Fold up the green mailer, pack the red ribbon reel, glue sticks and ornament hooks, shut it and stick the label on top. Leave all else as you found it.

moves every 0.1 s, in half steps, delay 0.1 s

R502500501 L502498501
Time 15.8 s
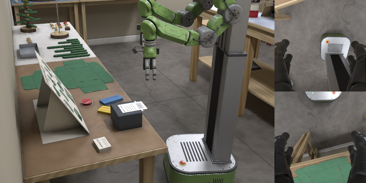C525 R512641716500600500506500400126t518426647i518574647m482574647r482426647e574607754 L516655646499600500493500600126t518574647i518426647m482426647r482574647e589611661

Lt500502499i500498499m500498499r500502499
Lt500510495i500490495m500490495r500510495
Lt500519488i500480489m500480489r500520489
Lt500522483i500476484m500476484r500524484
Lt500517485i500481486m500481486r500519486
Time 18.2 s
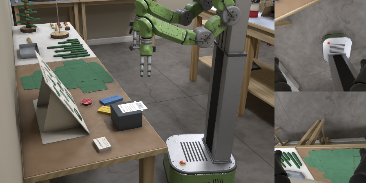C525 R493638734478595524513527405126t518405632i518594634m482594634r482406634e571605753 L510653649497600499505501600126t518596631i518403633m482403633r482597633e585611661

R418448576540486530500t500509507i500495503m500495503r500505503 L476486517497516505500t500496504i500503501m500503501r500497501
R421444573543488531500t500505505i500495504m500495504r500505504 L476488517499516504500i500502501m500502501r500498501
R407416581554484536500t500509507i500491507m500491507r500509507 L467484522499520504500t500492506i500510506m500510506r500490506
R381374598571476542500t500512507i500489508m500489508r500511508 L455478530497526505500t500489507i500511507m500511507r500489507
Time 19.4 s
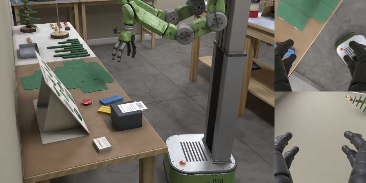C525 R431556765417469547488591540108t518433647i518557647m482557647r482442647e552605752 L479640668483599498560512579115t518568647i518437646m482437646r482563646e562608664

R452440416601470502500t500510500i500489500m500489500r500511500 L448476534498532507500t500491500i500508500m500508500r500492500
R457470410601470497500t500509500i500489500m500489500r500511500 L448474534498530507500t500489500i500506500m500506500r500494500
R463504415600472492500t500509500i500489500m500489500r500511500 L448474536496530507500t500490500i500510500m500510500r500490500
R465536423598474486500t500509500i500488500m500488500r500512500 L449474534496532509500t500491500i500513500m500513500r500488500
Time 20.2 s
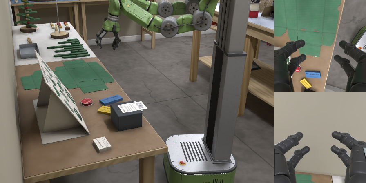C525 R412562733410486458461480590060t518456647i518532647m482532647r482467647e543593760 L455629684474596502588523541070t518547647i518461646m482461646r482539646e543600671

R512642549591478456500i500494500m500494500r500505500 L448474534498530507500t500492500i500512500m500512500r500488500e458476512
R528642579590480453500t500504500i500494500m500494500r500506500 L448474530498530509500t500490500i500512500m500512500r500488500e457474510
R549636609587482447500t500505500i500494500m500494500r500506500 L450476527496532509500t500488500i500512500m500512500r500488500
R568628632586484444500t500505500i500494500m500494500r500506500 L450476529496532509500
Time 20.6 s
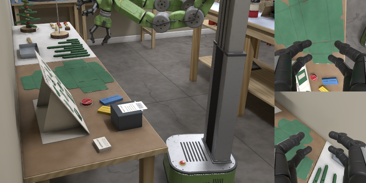C525 R416595746423546455436446554049t518460647i518525647m482525647r482473647e539585765 L442624691470595507594528518044t518535647i518476647m482476647r482525647e533595674

R585608656582484438500t500505500i500494500m500494500r500506500 L450474529498532507500
R602584678580486433500t500506500i500494500m500494500r500506500 L448474528498532507500t500495500i500505500m500505500r500495500
R583550640560492447500t500506500i500494500m500494500r500506500 L462480520498522507500t500495500i500505500m500505500r500495500
R539518562526496476500t500506500i500494500m500494500r500506500e479502508 L488490508499510504500t500495500i500505500m500505500r500495500e490486503
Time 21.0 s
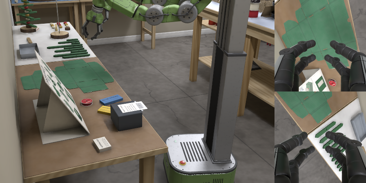C525 R435618782459590490410461517035t518467647i518518647m482518647r482480647e536578771 L430619698468594512594533495027t518527647i518483647m482483647r482517647e524586676

Rt500506500i500494500m500494500r500506500 L502498499t500495500i500505500m500505500r500495500
R503496495t500506500i500494500m500494500r500506500 Lt500495500i500505500m500505500r500495500
R503494495502502499500t500506500i500494500m500494500r500506500 Lt500495500i500505500m500505500r500495500
Rt500507499i500494499m500494499r500506499 Lt500495500i500505500m500505500r500495500
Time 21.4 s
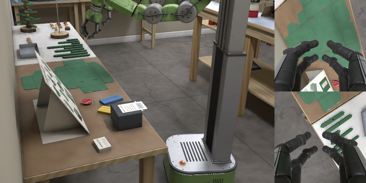C525 R438619786464593495407465514021t518475647i518511647m482511647r482487647e535578772 L429618699467594512594534492015t518520647i518489647m482489647r482511647e523584677

Rt500507499i500494499m500494499r500506499 L504498499t500495500i500505500m500505500r500495500
Rt500506500r500506500 L506498498t500495500i500505500m500505500r500495500
Rt500505500i500497500m500497500r500505500 Lt500495500
Rt500505500 Lt500495500
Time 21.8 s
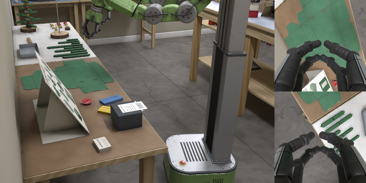C525 R438620786465593496407466514006t518483647i518505646m482506647r482493647e534578772 L430619699467594512594534493003t518514647i518495647m482493647r482507647e523584677

R503498497t500505500 Lt500495500
Rt500505500 Lt500495500
Rt500505500 Lt500494500 B500499501
Rt500505500 Lt500494498i500508497m500509496r500490496 B503494508
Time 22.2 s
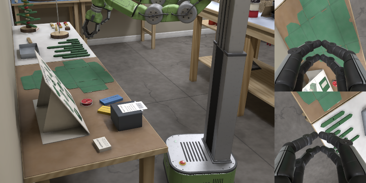C525 R438620786465593496407465514000t518489647i518504647m482507647r482493647e535578772 L430618699467594512594534493000t518509647i518495647m482493648r482507648e523585677

Rt500505500 Lt500485492i500522488m500524487r500476487 B508484521
Rt500503499i500497499m500495498r500505498 Lt500479487i500530480m500531480r500469480 B513473535
Rt500511494i500484492m500483491r500517491 Lt500470479i500541466m500542466r500458466 B518464547
Rt500521488i500470481m500469481r500531481 Li500541466m500542466r500458466 B522457556
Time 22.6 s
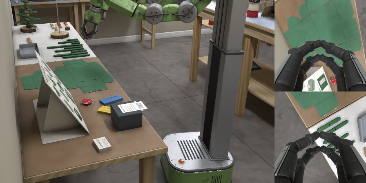C525 R429619779465593493407465507000t518492647i518505647m482506647r482494647e527578774 L427618692466594510594534500000t518506646i518496646m482495647r482505647e522584678

Rt500530480i500459467m500458467r500542467 Lm500542466 B526452563
Ri500459467m500458466r500542466 B528449568
B528448570
B527449569
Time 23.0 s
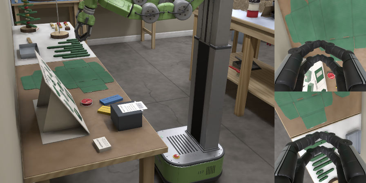C525 R404620764467593486407465488000t518494646i518503646m482504646r482495646e504578777 L420618678465594503592534518000t518505646i518496646m482495646r482505646e517584681

B526452565
B523457558
B518464548
B513473536
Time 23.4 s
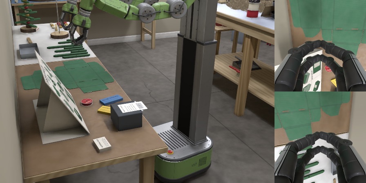C525 R385620743470593480411466471000t518494646i518503646m482504646r482495646e480578774 L417619662465594496587534536000t518505646i518496646m482495646r482505646e511585683

B509483523
B504493509
hold
hold
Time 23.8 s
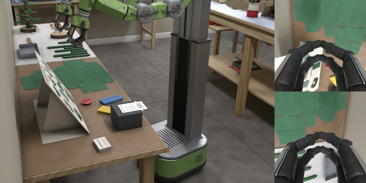C525 R380620736472593479413466466000t518494646i518503646m482504646r482495646e472578772 L417619657466594494585534541000t518505646i518496646m482495646r482505646e509585684

L504498501
hold
hold
hold
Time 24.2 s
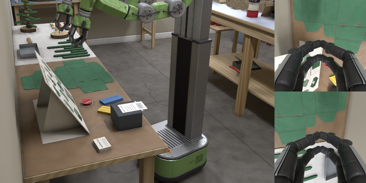C525 R381619736471593479413465466000t518494646i518503646m482504646r482495646e471578772 L418618656465594494585534540000t518505646i518496646m482495646r482505646e509585684

hold
hold
hold
R504500499 L506502498
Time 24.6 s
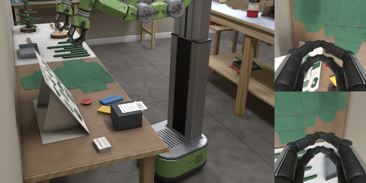C525 R381620736471593479413465466000t518494646i518503646m482504646r482495646e471578772 L417618657466594494585534540000t518505646i518496646m482495646r482505646e509585684

R502514499e495514497 L502512499e498510499
R502528501e495530497 L502528501e496526499
R502542501e498540499 L502542501e498538499
R502550499e498544499 L502550499e499542498
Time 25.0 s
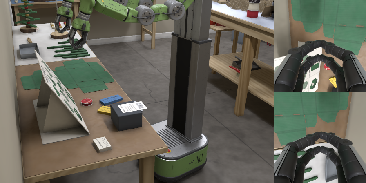C525 R381624736471593479413465466000t518494646i518503646m482504646r482495646e471582772 L417623657466594494585534541000t518505646i518496646m482495646r482505646e509588684

R504548499e498544499 L504546499e498542499
R506538500e498542499 L506540500e498540499
R506534500e496538499 L504536501e498538499
R504536499e495538497 L504538501e498538499
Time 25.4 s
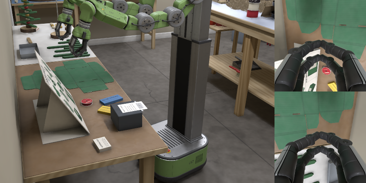C525 R381635736471593479413465466000t518494646i518503646m482504646r482495646e472592773 L417634657466594494585534541000t518505646i518496646m482495646r482505646e509598684

R502540499e495540497 L504538499e498538499
R502540499e495540497 L502538499e498536499
R502538501e496540499 L502538499e498536499
R504532501e496536499 L504534501e498536499
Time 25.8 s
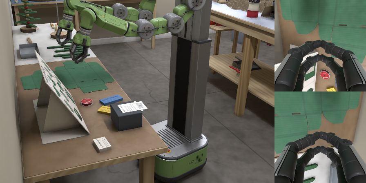C525 R381644736471593479413465466000t518494646i518503646m482504646r482495646e471600772 L417642657466594494585534540000t518505646i518496646m482495646r482505646e509606684

R504520499e495530497 L504520501e495528497
R504506499 L504506501
hold
hold
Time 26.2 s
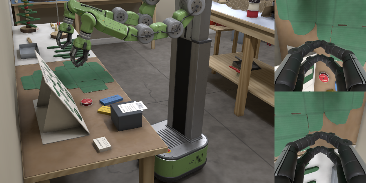C525 R381648736471593479413465466000t518494646i518503646m482504646r482495646e471607772 L417646657465594494585534540000t518505646i518496646m482495646r482505646e509613684

hold
hold
R499534498 L500536494
R496568495 L499570490
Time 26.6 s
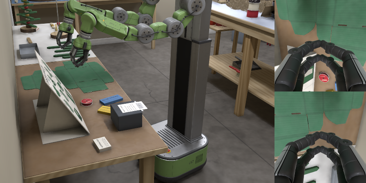C525 R381648736471593478413465466000t518494646i518503646m482504646r482495646e471606772 L417647657465594494585534540000t518505646i518496646m482495646r482505646e509613684

R496580493 L499584488
R494578495 L499582488
R499578496 L499582490
R501574498 L497580490
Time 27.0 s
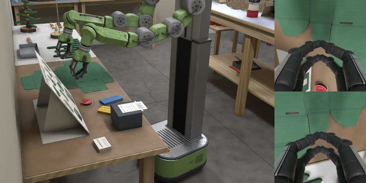C525 R379666735472594479412466466000t518494646i518503646m482504646r482495646e471613772 L416666654466594495585533541000t518505646i518496646m482495646r482505646e510618683

R506558498 L499560496
R512538497 L504540501
R526518497 L520518505
R543504496 L534504509
